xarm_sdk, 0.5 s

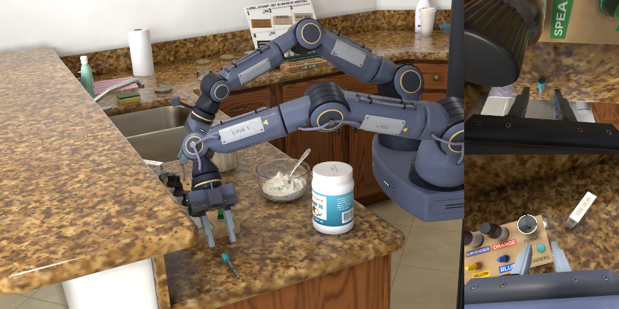R 738 -57 99, 49 9 -87, 17 -99 -1, 32. L 649 345 46, -16 55 -82, -96 -28 0, 40. Base. Camera 650 1558 732, -3 -93 -37, -100 6 -7
right.set_servo_cartesian([738.4, -57.5, 99.3, -179.4, -29.9, 9.3])
right.set_gripper_position(250)
left.set_servo_cartesian([649.3, 344.6, 46.3, 179.9, 34.9, -74.0])
left.set_gripper_position(311)
base.move(0.0, 0.0, 0.0)

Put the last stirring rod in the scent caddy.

right.set_servo_cartesian([738.4, -57.4, 99.3, -179.4, -29.9, 9.3])
left.set_servo_cartesian([645.4, 358.3, 22.1, 179.9, 34.9, -74.0])
base.move(0.1, 0.0, 0.0)
